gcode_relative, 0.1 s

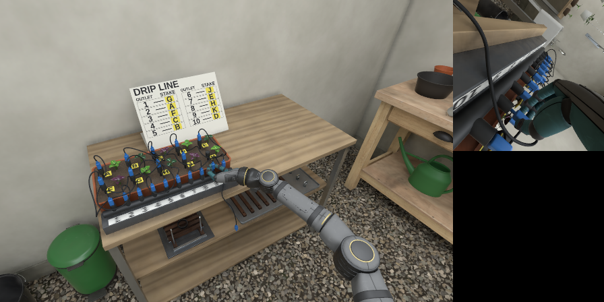R 772 92 938, 99 13 -10, -13 99 -1, 8, tips 14 29 104, 18 49 105, 4 49 105. Base. Camera 152 310 1544, 71 -31 -63, -40 -92 0

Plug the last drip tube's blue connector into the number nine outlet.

G91 G1 X0.0 Y-0.1 Z-0.3 A0.0 B0.0 C0.0 S0.0
